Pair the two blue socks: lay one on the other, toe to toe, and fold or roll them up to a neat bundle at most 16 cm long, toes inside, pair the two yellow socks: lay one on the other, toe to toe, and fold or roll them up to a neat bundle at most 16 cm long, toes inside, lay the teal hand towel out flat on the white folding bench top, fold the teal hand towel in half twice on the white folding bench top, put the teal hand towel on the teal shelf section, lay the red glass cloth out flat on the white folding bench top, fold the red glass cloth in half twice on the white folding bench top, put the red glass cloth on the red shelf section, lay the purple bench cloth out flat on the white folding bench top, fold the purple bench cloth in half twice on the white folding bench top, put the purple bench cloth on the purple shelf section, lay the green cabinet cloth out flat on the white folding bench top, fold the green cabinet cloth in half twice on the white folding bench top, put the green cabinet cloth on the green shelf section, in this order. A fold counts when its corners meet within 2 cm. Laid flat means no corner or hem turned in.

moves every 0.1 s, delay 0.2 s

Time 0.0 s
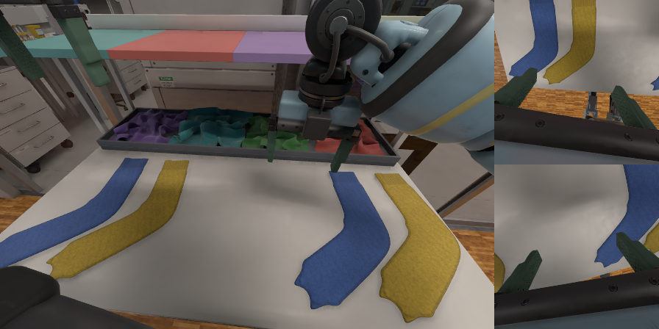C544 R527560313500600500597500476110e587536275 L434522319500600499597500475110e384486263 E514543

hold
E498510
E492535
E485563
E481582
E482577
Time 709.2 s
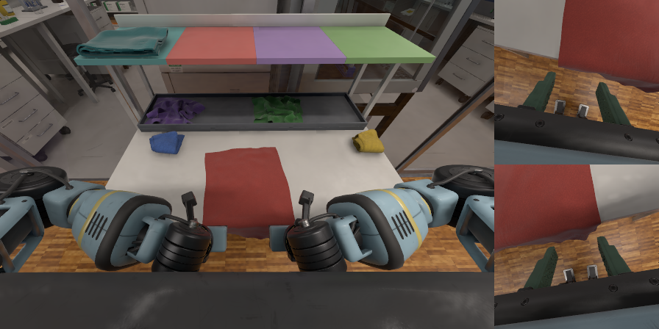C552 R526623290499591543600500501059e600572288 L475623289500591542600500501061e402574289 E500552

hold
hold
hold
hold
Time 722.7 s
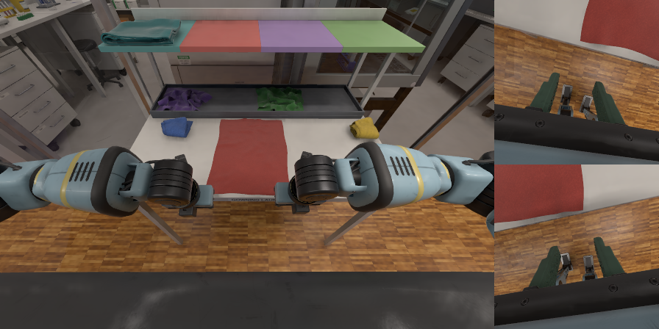C552 R531621308499597525600501501050e608563286 L466622307500597525600500501050e389563284 E500552

hold
R500500501500499500500 L500500501500501500500
R500500501500498499503 L500500501500502501503
R500500502501497499500 L500500502501504501500
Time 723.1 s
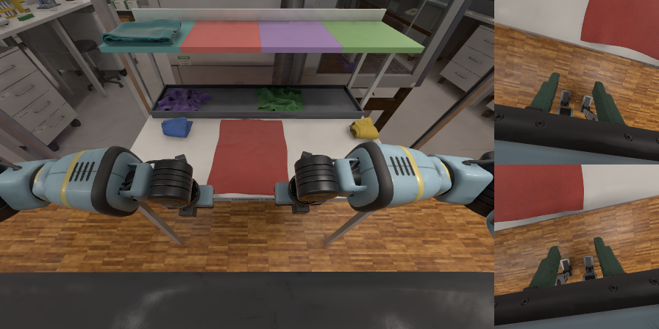C552 R531621308499597525600501501050e608563287 L466621307500597525600500501050e389563285 E500552

R500501503501495499495 L500501504501505501500
R501501505501493498500 L500501505501507502495
R501501506501491497500 L501501506501508503500
R500501506502490497500 L501501507502510503500
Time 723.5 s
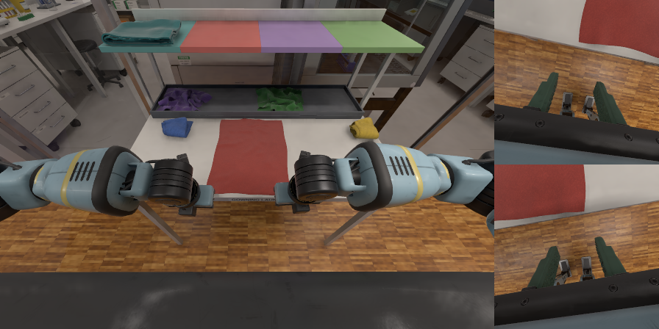C552 R531621309499597526600499506048e608562287 L466622308500597526600501496053e389563285 E500552

R500501507502489497500 L501501508502512503500
R501501508502488497500 L501501508502513503500
R501501508502487496503 L501501509502513504500
R501502509503486496500 L501501510503514504503
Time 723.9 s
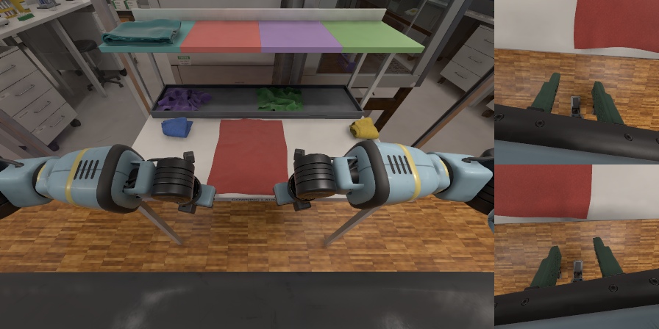C552 R531621312499596528598495520048e608561287 L466622311500596528598505481048e390562286 E500552

R500502509503485496495 L501501510503516504500
R501502510503484496500e501492502 L500502511503516505496e501492503
R501501510503483495494 L501501511503517505500
R501501511503483495500 L502501511503517505500
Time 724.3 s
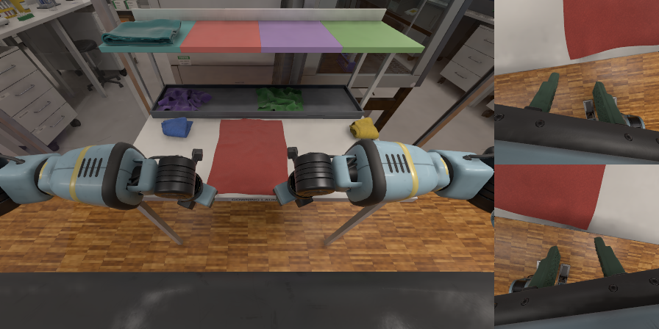C552 R532622316499595531591488540051e608560288 L467623315501595531591512461051e390560287 E500552

R501502511503483495500 L501501511503517505500
R501502511503483495500 L501502511502518505500
R500502511503483495500 L501502512503518505500
R500502511503483495500 L502501512503518505500
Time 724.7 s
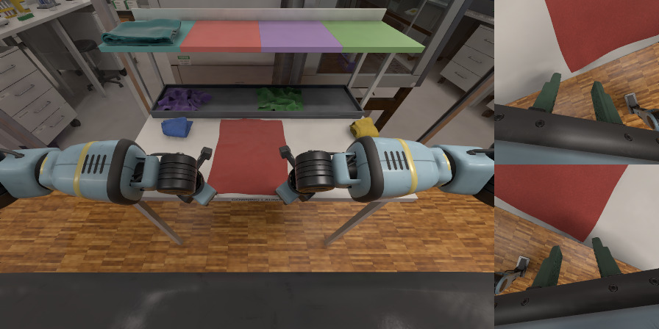C552 R532623320497594535577479561045e608557288 L467623320502594535577521440046e391557288 E500552

R500502510503483495503 L502501512503517505503
R501501510503483495500 L502501511503517505500e501492502
R501502510503483496500 L502502511503517505494e501492502
R500502510503484496495 L502502510503517504500e501494501
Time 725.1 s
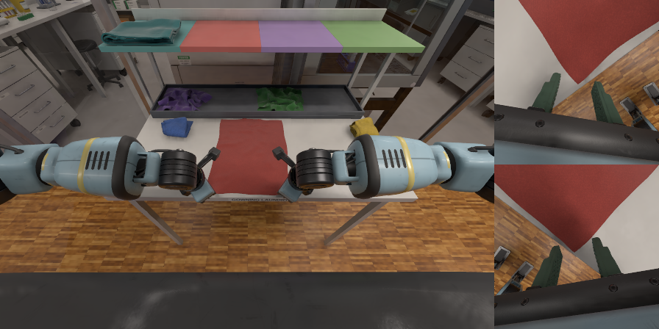C552 R532624325495592538557471577045e609555288 L468623325505592538556529423049e391555289 E500552

R500502510503485496494 L501502510502516504500
R500501509503485496500 L501501510502515504500
R501501508502486496500 L501501509502514504500
R501501508502488496500 L501502508503513504500
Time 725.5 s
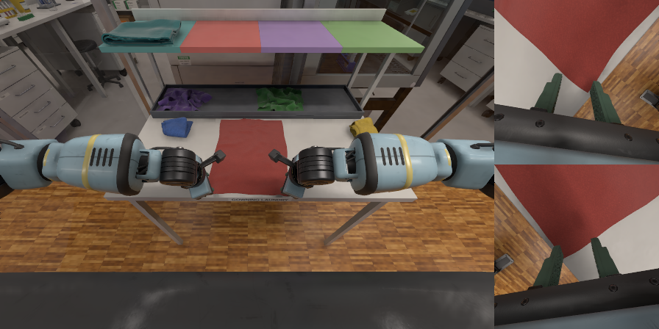C552 R532625329491591541535465587042e609553288 L469625330509591540533535413043e392553289 E500552

R500501507502489496500e499493502 L501501508502512503503
R499501505502490497500 L501501507502510503500
R500500506502491498503 L501500506502509503496
R500501504501492498500 L501501505501508502500
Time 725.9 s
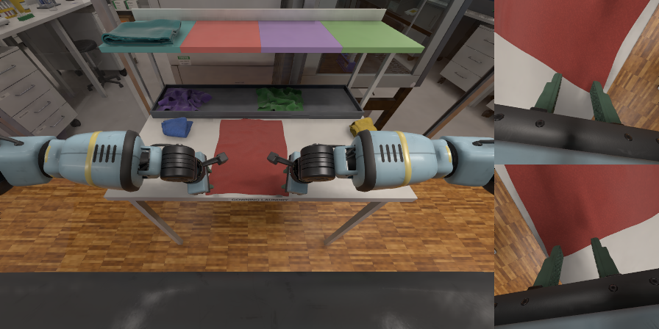C552 R532625333489590541515460591042e609551289 L469625333511590541513540409045e392552290 E500552

R500501503501494498500 L500500504501506501500
R500501502501496499495 L500500502501504501500
R500500502 L500500501
R500500501500499500500 L501500501500501501500
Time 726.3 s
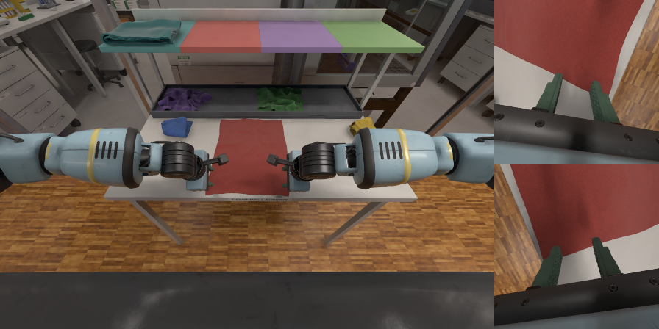C552 R532625334487590542503458591045e609550289 L470625335514590542501542409041e392551290 E500552

hold
hold
hold
hold
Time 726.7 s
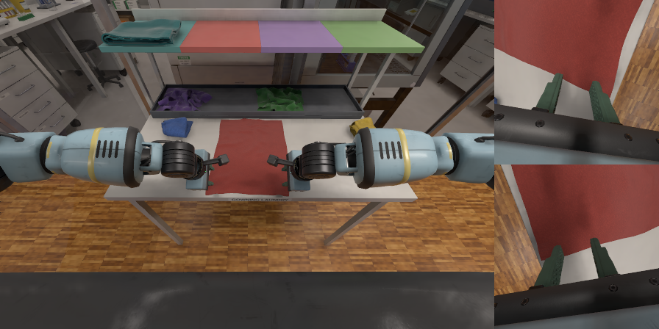C552 R532626335486590542501458591040e609550289 L470625336513590542498542409041e393550290 E500552

hold
R500502500 L499503501
R499505501 L499505501
R499508502 L499508502
R498511502 L500510503500500499500
R498512502 L500511503
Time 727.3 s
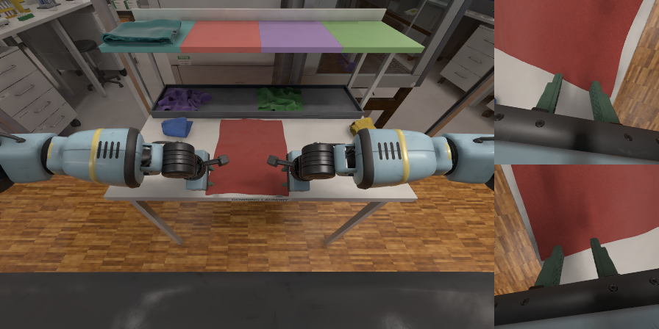C552 R532626335486590542501458591040e609551289 L470627336513590542499542409041e393551290 E500552

R498512502 L499511503
R499509502 L499509502e503502501
R499506501 L500506502
R499504501 L500504501
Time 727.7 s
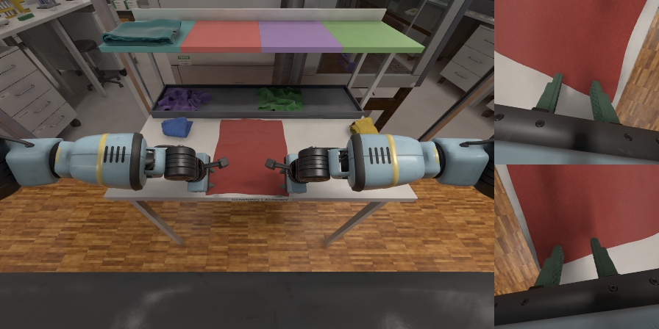C552 R531631336486590542501458591040e607554290 L469631337514590541499542409041e393554290 E500552

R500504500
hold
hold
R500504499 L499504499
R500504497 L499504497
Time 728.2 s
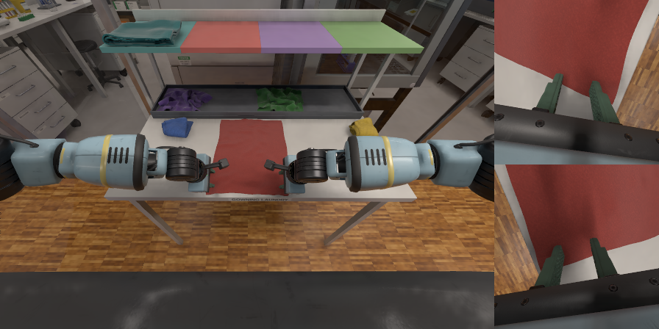C552 R531632337486590542501458591039e606554290 L469632338514590542499542409040e394554291 E500552

R501505494 L499504494
R501505492 L499505490
R502506490499500499500 L498505488
R502506489 L498506487
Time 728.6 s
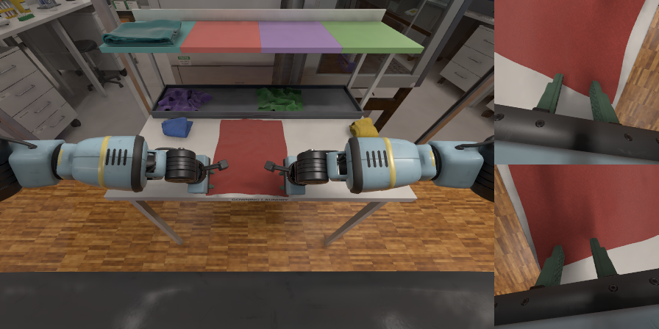C552 R531632335486590542501457590039e607555290 L469632337514590542499542409040e393554290 E500552

R502507489 L498506488
R502507490 L498506489
R502507492 L498507491499499501500
R502508494 L499507493
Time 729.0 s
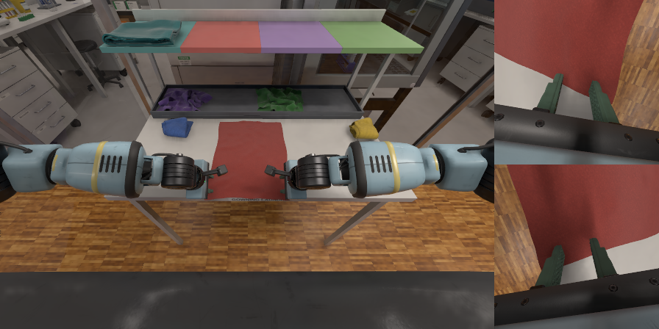C552 R531633332487590542500457590038e608555289 L469632332514590542499543410039e392555289 E500552

R502508496
hold
hold
hold
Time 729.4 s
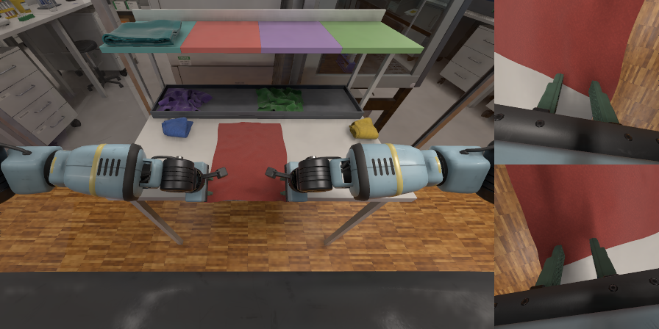C552 R531633330487590542500457590038e609555289 L469632331513590542499543410039e391555289 E500552

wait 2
R502501496501499502500e505499497 L498501497501501499500
R503495495504498503500e511497493 L497495496504503497500
R503489494507498504500e515499490 L497489495507503496500
R502485493510498504500 L499485494509502496500
R502491490511499503500 L499491491511501497500
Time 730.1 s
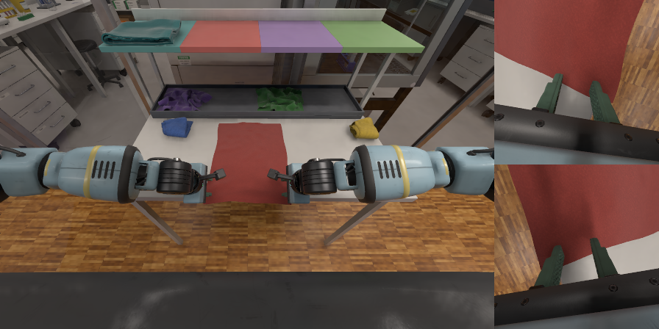C552 R532632329484588544500455589040e611554287 L468631329516588544498545411041e389555287 E500552

R501497487512499501500 L499497488512501499500
R500502483513500500500 L499501484513501500500e495514492
R500502481514500500500 L500501481514500500500e497516492
R500502479514500500500 L501502479515500500500e498521491
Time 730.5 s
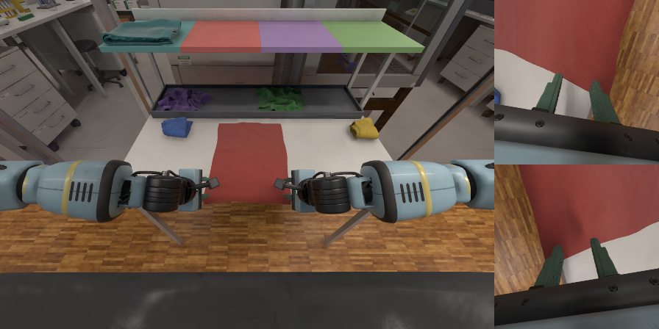C552 R533627324480580557500442581040e616557282 L468627325520580556498558419041e384558283 E500552

R500501480515500500500 L500502480515500500500e499523491
R500503484514500500500 L500503484514500500500
R500503489513500500500 L500504488513500500500
R500505494512500500500 L500505493512500499500
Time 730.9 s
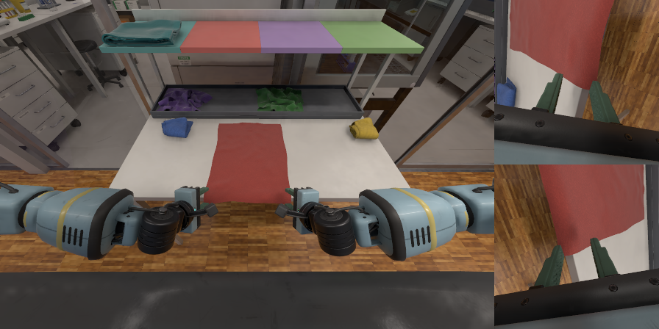C552 R533628316480566572500426567040e617566279 L467628317521566572498574433041e383566279 E500552

R500509496512500500500 L500509496511500499500
R500512497512500500500e493517497 L500512497511500500500
R500514498511500500500 L500514497511500500500
R499515498510500500500 L499515498511500500500
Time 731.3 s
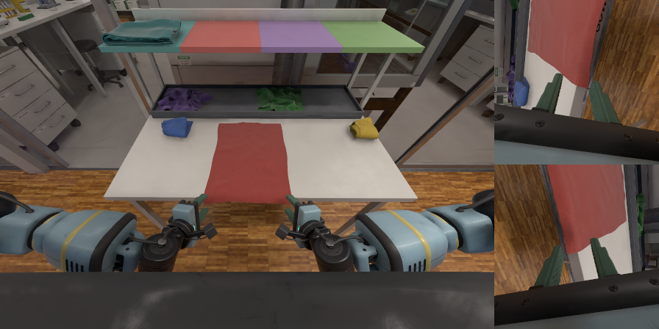C552 R533630312480551583500415552040e616575276 L467630313521552583499585447041e383574276 E500552

R500515498509500500505 L500515498509500500504e508515497
R500512498507500500500 L500511499507500500500e507510499
R500508499504500500500 L500508500504500500500
R500504500502500500497 L500505499502500500497
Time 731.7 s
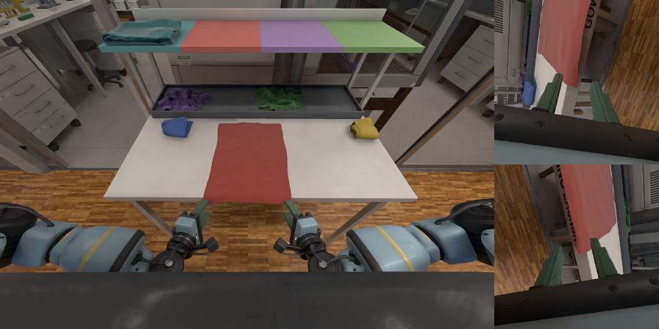C552 R533636312480538590500408539044e613582274 L467636312521538590499592461043e386582274 E500552

hold
hold
hold
hold
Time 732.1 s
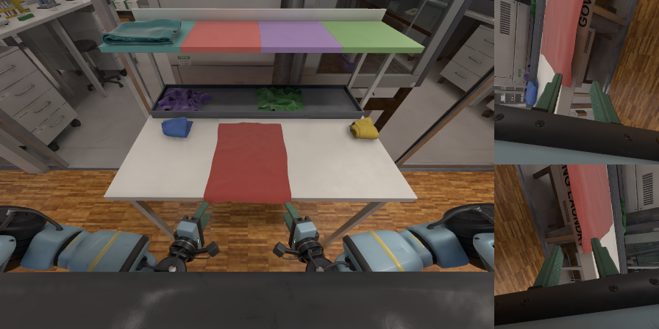C552 R533638311480534592500406535042e611584274 L467638312521534591499594465042e388584273 E500552

hold
hold
L500500501
hold
L499500501
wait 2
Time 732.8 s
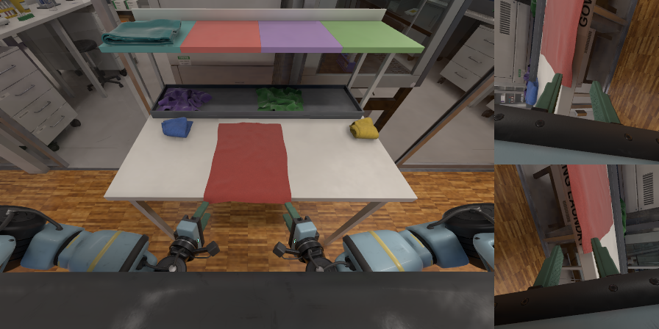C552 R533638311480534592500406535042e611584274 L467638312521534591499594465042e388584273 E500552

hold
R500500502 L501500503
R500499506 L501500506
R500499511 L502499510
R500499513 L502498512
